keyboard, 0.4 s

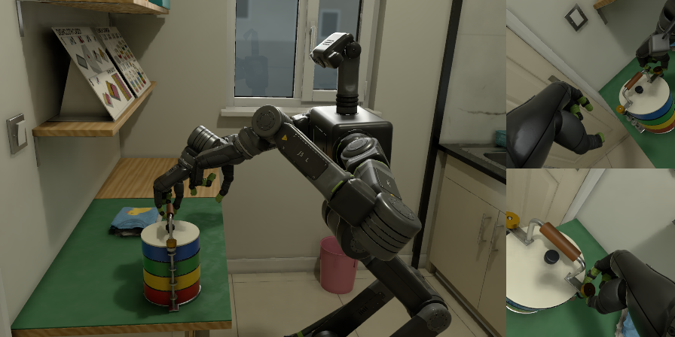R -220 502 1118, 0 100 0, -93 0 -37, 5, tips 3 33 124, 21 61 125, 6 45 70, -10 41 62, -22 41 56. L -95 360 915, -21 98 2, 97 21 -9, 26, tips 15 -18 124, 15 -75 125, 6 -44 74, -10 -40 66, -21 -39 60. Base. Camera 700, 1 31 95, 100 -3 0

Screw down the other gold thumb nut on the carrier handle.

R> w1 thumb -2 -14 3 index -3 13 3 L> w1 x1
